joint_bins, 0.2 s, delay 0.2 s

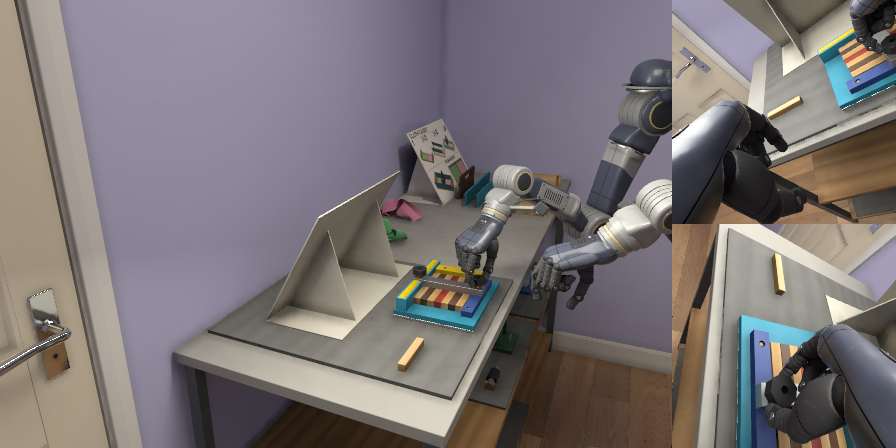R joints -14 26 -16 93 14 -81 -9, 483 42 81, 0 0 -100, 74 67 0, 14, tips 15 27 124, 15 68 125, 6 44 70, -10 40 62, -21 39 56. L joints 15 -4 14 136 27 -91 -26, 374 259 146, 17 -3 -99, -98 14 -17, 26, tips 15 -19 124, 15 -75 125, 7 -44 74, -10 -40 66, -22 -39 59. Torso joints 632. Base. Camera 617 1178 596, 15 -94 -32, -99 -15 -4

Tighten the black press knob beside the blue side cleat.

102 141 129 109 77 95 220 1 128 128 128 128 128 128 128 128 127 128 128 127 128 128 127 128 128 128 128 128 128 128 69 128 128 128 128 128 128 128 128 128 128 128 128 128 128 128 128 128 128 128
